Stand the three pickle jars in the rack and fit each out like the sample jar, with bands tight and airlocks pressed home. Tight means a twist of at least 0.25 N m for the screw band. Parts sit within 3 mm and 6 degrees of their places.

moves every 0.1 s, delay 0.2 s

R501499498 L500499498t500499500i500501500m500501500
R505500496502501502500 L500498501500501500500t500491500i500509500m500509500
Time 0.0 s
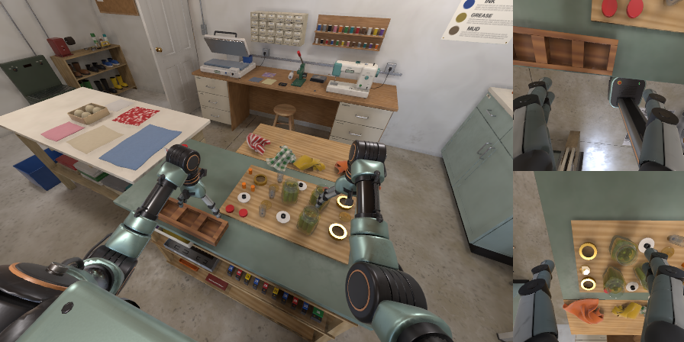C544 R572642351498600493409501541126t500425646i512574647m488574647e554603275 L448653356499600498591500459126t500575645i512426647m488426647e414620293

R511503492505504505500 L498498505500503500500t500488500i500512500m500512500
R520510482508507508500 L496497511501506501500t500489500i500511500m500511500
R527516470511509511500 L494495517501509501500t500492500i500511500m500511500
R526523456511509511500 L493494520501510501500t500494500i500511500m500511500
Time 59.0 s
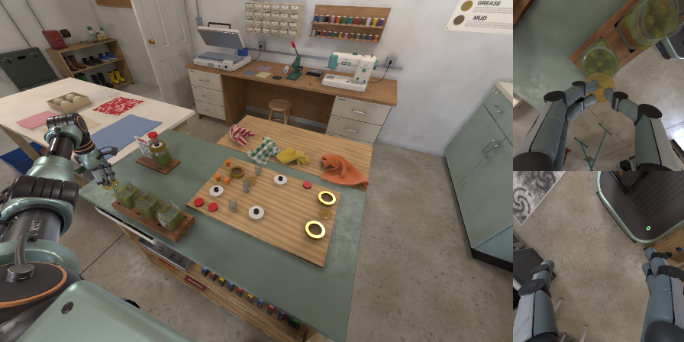C544 R568738199492597478454516587126t500425646i512574647m488574647e548620165 L357640382499600499532500405007t500516644i512492645m488491646e394581313

L512499503
L521500507
L520503507
L512505504
L505504501
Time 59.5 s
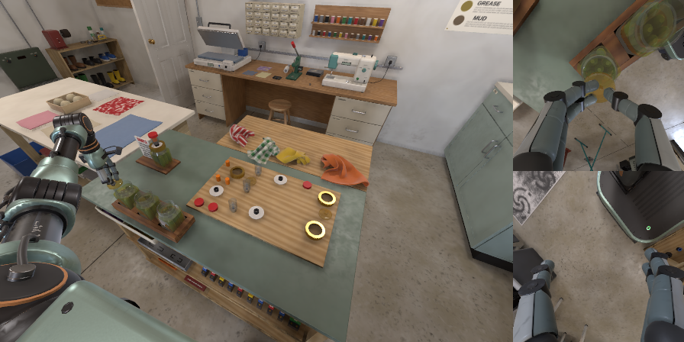C544 R568738199492597478454516587126t500425646i512574647m488574647e548620165 L362641384498600499532500405007t500516644i512492645m488491646e395583314

hold
hold
hold
hold
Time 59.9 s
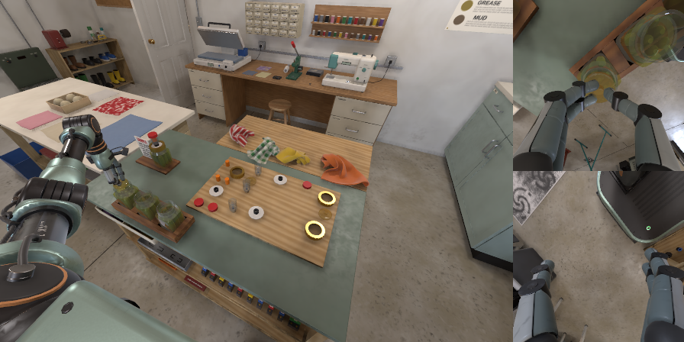C544 R568738199492597478454516587126t500425646i512574647m488574647e547620164 L364643385498600499533500405007t500516644i512492645m488491646e396584314

hold
hold
L501498498
hold
hold
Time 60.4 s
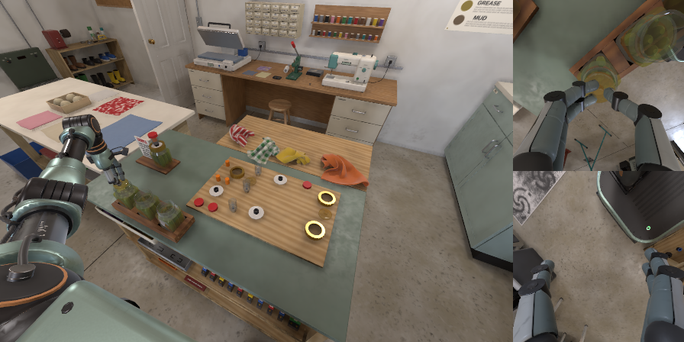C544 R568738199492597478454516587126t500425646i512574647m488574647e547620165 L364643385498600499533500405007t500516644i512492645m488491646e396584314

L500504498
L500510498
L501514498
L501514499
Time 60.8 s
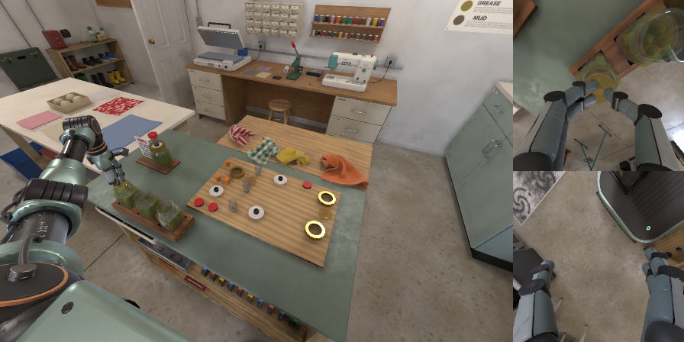C544 R568738199492597478454516587126t500425646i512574647m488574647e547620165 L364645384499600499533500405007t500516644i512492645m488491646e396584314

L500508499
L500501499
hold
L501498498
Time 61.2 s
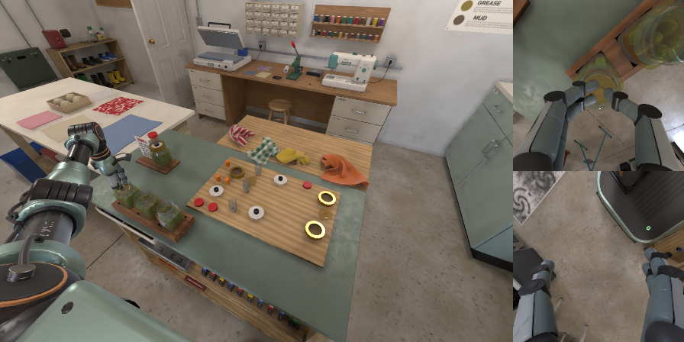C544 R568738199492597478454516587126t500425646i512574647m488574647e548620164 L364649384499600499533500405007t500516644i512492645m488491646e398585315

hold
hold
Lt500491497i500507497m500508497
Lt500497499i500502499m500503499
Lt500501500i500499500m500499500
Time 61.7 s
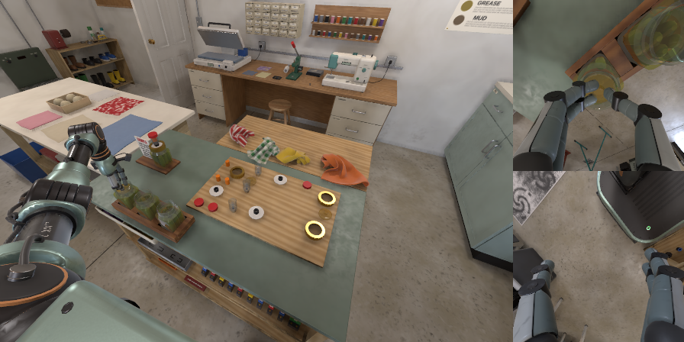C544 R568738199492597478454516587126t500425646i512574647m488574647e548620165 L364649384499600499533500405007t500516644i512492645m488491646e398585315

Lt500502500i500498500m500498500
Lt500503500i500497500m500497500
hold
Lm500498500
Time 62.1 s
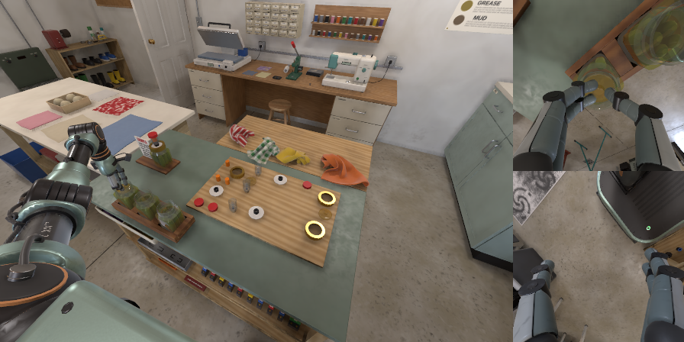C544 R568738199492597478454516587126t500425646i512574647m488574647e547620165 L364649384498600499533500405011t500518645i512491646m488489646e398585315

Lm500498500
L501497499m500498500
L502486499500498500500t500501500
L505475498500494500500i500499500m500497500
L510480497500485500500t500500501i500494500m500496500
